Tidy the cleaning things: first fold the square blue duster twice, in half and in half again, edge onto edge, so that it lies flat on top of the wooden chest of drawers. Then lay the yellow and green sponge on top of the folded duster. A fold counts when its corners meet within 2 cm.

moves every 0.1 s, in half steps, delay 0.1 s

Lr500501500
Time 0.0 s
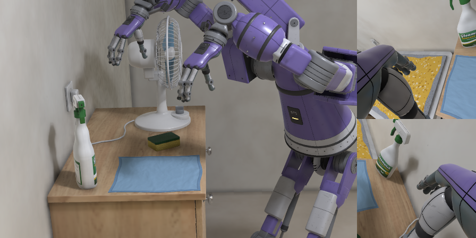C519 R459612723500600500426500432096t515488623i521606624m504606625r487607622e507581807 L510620647500600500574500568096t515512623i521394624m504394625r487393622e591607642

L496504504500502500500t500494501i500506501m500506500r500506500
L487512511500506500500t500489501i500511501m500512500r500512500
L472526522500512502500t500488501i500512501m500512500r500512500
L458538533502518502500t500487500i500512500m500512500r500512500
L447550542502524502500t500488500i500511500m500512500r500512500
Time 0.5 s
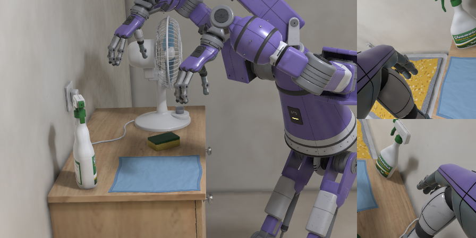C519 R459612724500600500426500432096t515488623i521606624m504606625r487607622e507581807 L506623650499600500578501563079t515500624i521406626m504406625r488406622e590609642

L443554546502526502500t500488500i500511500m500512500r500512500
L441556548502526502500t500487500i500511500m500512500r500512500
L438556550502526502500t500489500i500511500m500512500r500512500
L438556550502526502500t500490500i500511500m500511500r500510500e464528522
L441556548502526504500t500498500i500506500m500505500r500505500e466528522
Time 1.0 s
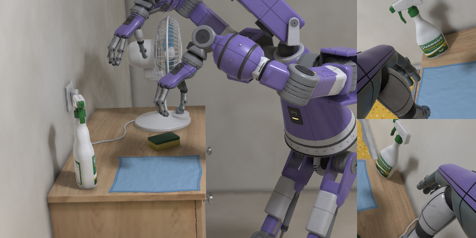C519 R459612723500600500426500432096t515488623i521606624m504606625r487607622e507581807 L491638663499600502590500543043t515482624i521424626m504425625r488425622e580617646

L438558550502528504500t500498500i500504500m500503500r500503500e464532526
L439558548502528504500t500501500
L439556548502526504500t500493499i500505499m500503499
L440556550502526502500t500498500i500500499m500501500
L440556550502526502500t500495499i500502499m500502499
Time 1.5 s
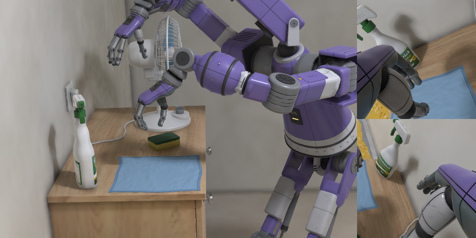C519 R459612723500600500426500432096t515488623i521606624m504606625r487607622e507581807 L474653676497600504598502520031t515477624i521432625m504430625r488429622e570625654

L440556550502528504500t500501500i500498500m500499500e461514547
L443558546502524504500e462504549
L445554542502518502500i500498501e464498558
L451552539502512502500e462500559
L458544533e470506556
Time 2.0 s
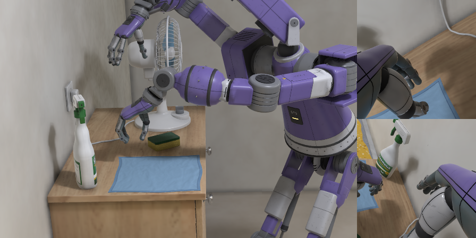C519 R459612723500600500426500432096t515488623i521606624m504606625r487607622e507581807 L459668688497600507600503499032t515477624i521430625m504430625r488429622e559629668

L470534522e477512546
L481526517e484510535
L489514507
hold
L498500500
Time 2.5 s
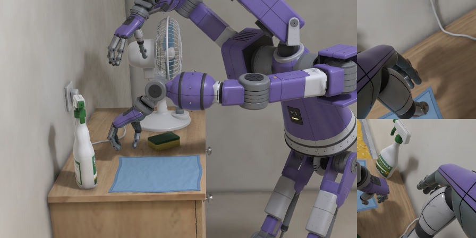C519 R459612724500600500426500432096t515488623i521606624m504606625r487607622e507581807 L453675693496600507600504498032t515477624i521429626m504430625r488429622e553631679

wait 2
L500504500
L500512500
L500524500
L500534500
L498536500
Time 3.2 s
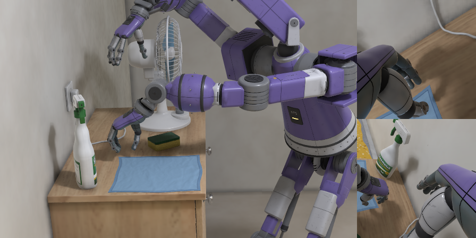C519 R459612723500600500426500432096t515488623i521606624m504606625r487607622e507581807 L453678693496600507600504498032t515477624i521429626m504430625r488429622e553632679

L498532502
L500524502
L500514500
L500510498
hold
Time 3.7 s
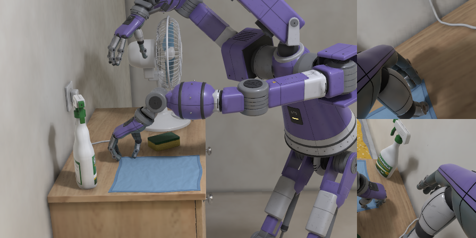C519 R459612724500600500426500432096t515488623i521606624m504606625r487607622e507581807 L453684693496600507600504498032t515477624i521429626m504430625r488429622e553636680

Lt500500501
hold
hold
L500508500
Li500501500r500501500
L500508498t500495500i500506500m500504500r500505500
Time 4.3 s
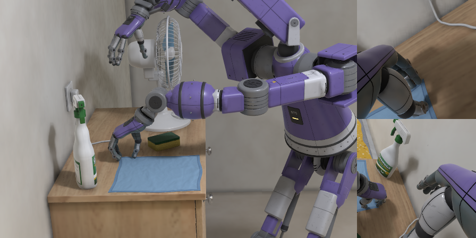C519 R459612724500600500426500432096t515488623i521606624m504606625r487607622e507581807 L453684694496600507600504498031t515476624i521430626m504430625r488429622e553636681

L502506498r500505500
L504506498i500506500m500504501r500505500
L504506498t500495500i500506500m500504501r500505500
L506506498t500495500i500506500m500505500r500505500
L506506498i500506500m500506500r500505500
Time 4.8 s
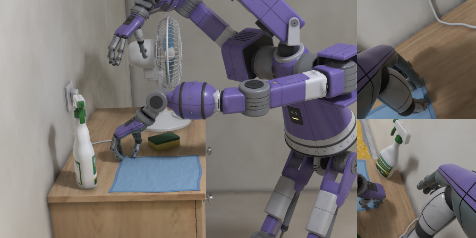C519 R459612724500600500426500432096t515488623i521606624m504606625r487607622e507581807 L454684693496600507600504498019t515471625i521438626m504435626r488436622e554636679

L506506498t500495500i500506500m500506500r500505500
L506506498t500495500i500506500m500505500r500505500
L506506498t500495500i500507500m500506500r500505500
L506506498t500495500i500507499m500506500r500505500
L506506500t500495500i500507498m500506500r500505500
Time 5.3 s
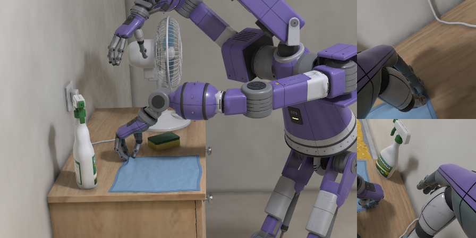C519 R459612724500600500426500432096t515488623i521606624m504606625r487607622e507581807 L456684693496600507600504498004t515464625i521447626m504444626r488444622e555636675

L506506498t500495500m500506500r500506500
L506506498t500494500m500506500r500506500
Lt500493499m500506499r500505500
Lt500492499m500502499
Lt501494499i500501500m500502499
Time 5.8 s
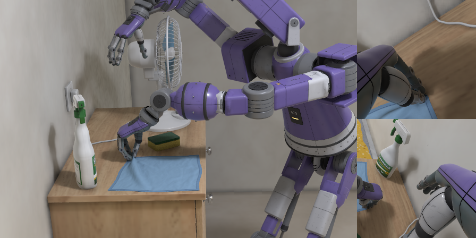C519 R459612724500600500426500432096t515488623i521606624m504606625r487607622e507581807 L457684693495600507600505498000t514461626i521450625m504450626r487452622e556636673

L506502498t502479491i499509496m501507496
L510492499t504466482i498518491m501512494
L518474499500500500500t506459475i497523488m501515492
L530452498500500502500t506461477
L548444497e538464441
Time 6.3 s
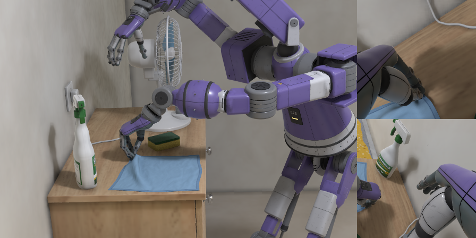C519 R459612723500600500426500432096t515488623i521606624m504606625r487607622e507581807 L460680693496600507600505498000t513454623i521450625m504449627r487453622e558635670

L562450498502500502500
L572466499502500502500
L580480498500500504500
L584498498
L580512498502500502500
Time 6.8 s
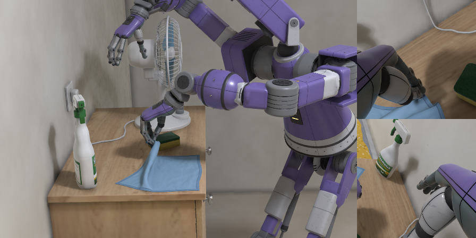C519 R459612724500600500426500432096t515488623i521606624m504606625r487607622e507581807 L478670693491599506600509498000t514453623i521450626m505449627r487453622e570629653

L564518498502500502500
L544514499e534502474
L524508500
hold
L502504500
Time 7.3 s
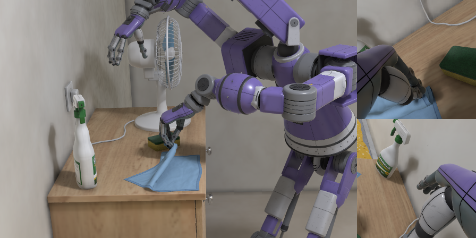C519 R459612723500600500426500432096t515488623i521606624m504606625r487607622e507581807 L490673692490599507599510498000t514453623i521450626m505449627r487453622e581630644

hold
hold
L502504500
L506510500
L508520501
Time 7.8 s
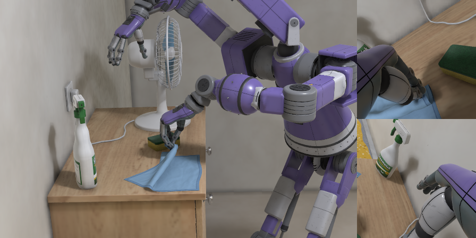C519 R459612724500600500426500432096t515488623i521606624m504606625r487607622e507581807 L490674692490599507600510498000t514453623i521450626m505449627r487453622e581630644

L510526501
L510528501
L510528503
L506522500
L502514500
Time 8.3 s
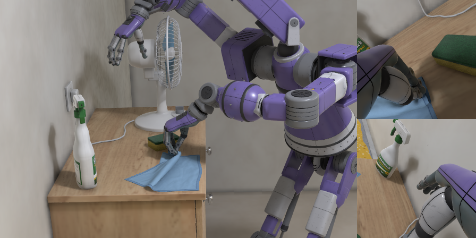C519 R459612723500600500426500432096t515488623i521606624m504606625r487607622e507581807 L493681693490599507600510498000t514453623i521450626m505449627r487453622e582634643

L500506500
hold
hold
hold
Lt506469482i497519490m500513492r500499500
Lt504487493i499506497m500503496r500492500
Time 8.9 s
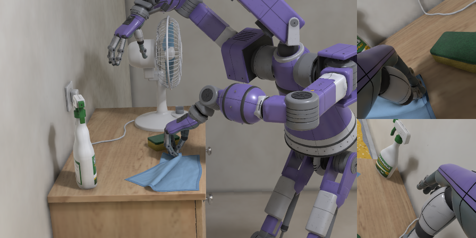C519 R459612723500600500426500432096t515488623i521606624m504606625r487607622e507581807 L493682693490599507600510498000t514453623i521450626m505449627r487453622e583635643

Lt502508500i500492500m499493498r500487500
Lt500517502i499491500m497491499r500485500
Lt501517502i500488500m499490500
Li499492500m499493500
Lt500504500m499496500
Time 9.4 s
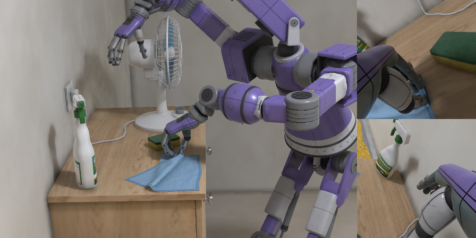C519 R459612723500600500426500432096t515488623i521606624m504606625r487607622e507581807 L493682693490599507600510498014t515468624i522439626m505439625r487437622e583635643

hold
hold
L502500500
L508496499t500505500i500495500m500494500r500494500
L514490497t500507500i500493500m500493500r500493500
L515474493
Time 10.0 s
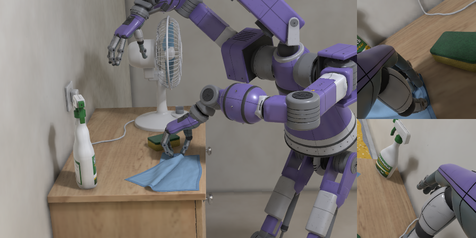C519 R459612724500600500426500432096t515488623i521606624m504606625r487607622e507581807 L494681692490599507600510498023t515472624i521434625m504434625r487433622e583635643

L511452485
L500440472500498500500e513460491
L485440459500492500500
L468452444502486498500
L455472431502478498500
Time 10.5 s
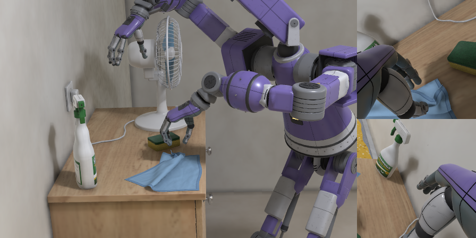C519 R459612724500600500426500432096t515488623i521606624m504606625r487607622e507581807 L494668685490599507599510502032t515477624i521429625m504430625r487429622e586628641

L447492422502474498500
L444498418502470498500e477492516
L444498418502470498500
L442498416502468498500
L446500418502470498500
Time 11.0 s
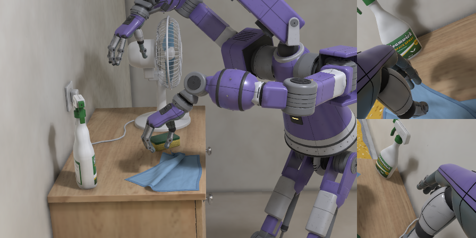C519 R459612723500600500426500432096t515488623i521606624m504606625r487607622e507581807 L480666664491599508596507527032t515477624i521429625m504430625r487429622e580626644

L445500420500472498500
L454500435500476498500
L469500456500482500500
L482500473
L493500489498496500500
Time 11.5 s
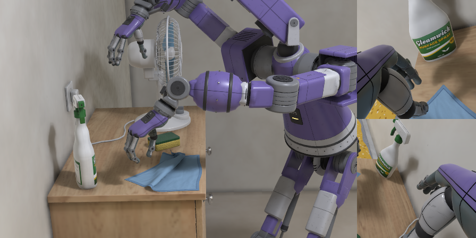C519 R459612724500600500426500432096t515488623i521606624m504606625r487607622e507581807 L468666648491599508589504546032t515477624i521429625m504430625r487429622e570626654

L498500498
hold
hold
L498504502500496500500
L496510506498492500500
L493518512496484498500
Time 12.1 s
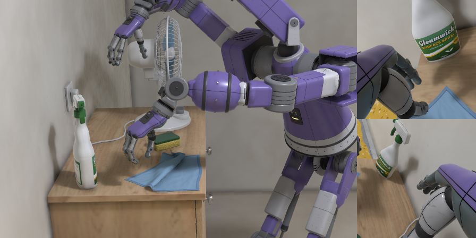C519 R459612723500600500426500432096t515488623i521606624m504606625r487607622e507581807 L468666647491599507588504548032t515477624i521429625m504430625r487429622e568626655

L493526516494478496500
L491532519494474494500
L488534521494472494500e467498542
L489534519494472494500e469504546
L491534515494476494500e469516546
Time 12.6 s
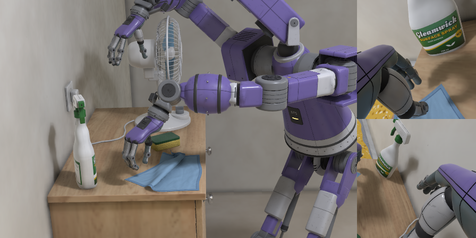C519 R459612723500600500426500432096t515488623i521606624m504606625r487607622e507581807 L465673651495600501576503564032t515477624i521429625m504430625r487429622e563627662

L493536512496482496500e473526538
L495534508498488498500
L498528504
L500518502
hold
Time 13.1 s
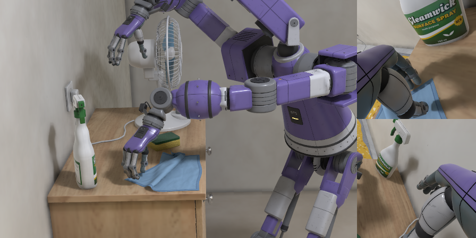C519 R459612724500600500426500432096t515488623i521606624m504606625r487607622e507581807 L464682654498600498566502575032t515477624i521429625m504430625r487429622e557632670

L500502500
hold
hold
L500504500
L500508500
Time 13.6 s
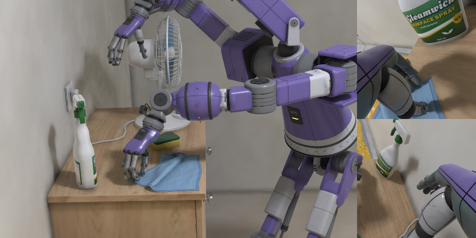C519 R459612723500600500426500432096t515488623i521606624m504606625r487607622e507581807 L464683654498600498566503575032t515477624i521429625m504430625r487429622e557632670

L500510500
L500510502t500497500i500503500m500503500r500504500
L502506502t500495500i500505500m500505500r500506500
L504506504i500505500
L504506502t501496500i500505500m500505500r500506500
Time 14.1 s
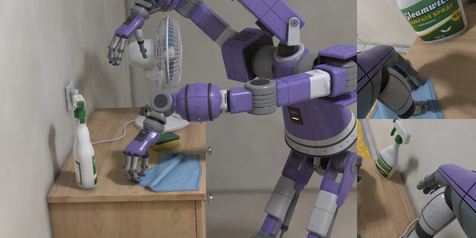C519 R459612724500600500426500432096t515488623i521606624m504606625r487607622e507581807 L464684654498600498566503575026t514474624i521433625m504433625r487434622e557633670

L502506502t501496500i500505500m500505500r500506500
L504506502i500505500m500505500r500506500
L504506504t501496500i500505500m500505500r500506500
L504506504t501497500i500506500m500505500r500506500
L504506504t500497501i500506500m500505500r500506500
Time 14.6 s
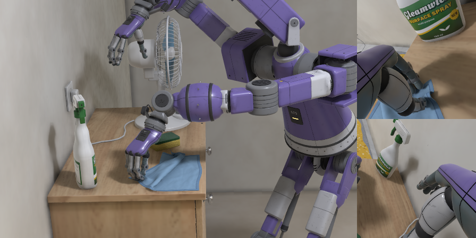C519 R459612724500600500426500432096t515488623i521606624m504606625r487607622e507581807 L465684655498600498566503575014t514469624i521440626m504441625r487442622e558633669

L504506504t501497501i500506500m500505500r500506499
L504506504t500496500i500506500m500505500r500506499
L504506504t501495500i500506499m500505500r500506500
L504506504t501495500i500507499m500506500
L504506502t501495500i500506499m500505500
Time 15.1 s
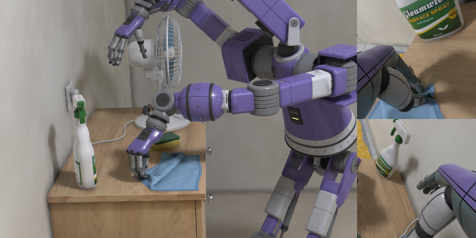C519 R459612724500600500426500432096t515488623i521606624m504606625r487607622e507581807 L466684656498600498566503575000t514463624i521448626m504448625r487452622e559633667

Lt501495500m500505500
Lt500493500
L502506502t501489496i499507497m501504498
L504502500500502498500t503473488i498516493m501509495
L508492497500504500500t506460478i497524488m502513492
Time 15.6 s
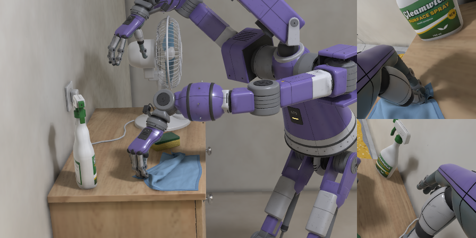C519 R459612724500600500426500432096t515488623i521606624m504606625r487607622e507581807 L466684657498600498566503575000t514462626i521451625m504452626r487453622e559633667

L517472491500510500500t506456475i497525486m502513492
L527452486500516500500t507462478i497522488m502510494
L539446481500524500500t508466479i497521488
L550452477500528502500
L556464472500532502500t508466479e569482431
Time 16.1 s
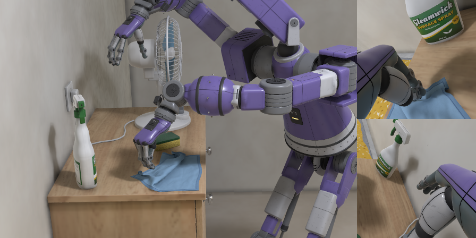C519 R459612724500600500426500432096t515488623i521606624m504606625r487607622e507581807 L473674653497600498576503564000t513454623i521454624m504454625r487453622e566629657

L558476472502536500500t502504502i500497501m500496501r500496500e573488437
L558492472502536500500i500496501
L554504474502536502500m500496500
L550514475500534502500t502494498i499505498m501500499
L541516481500530500500t503488495i498509496m501503498
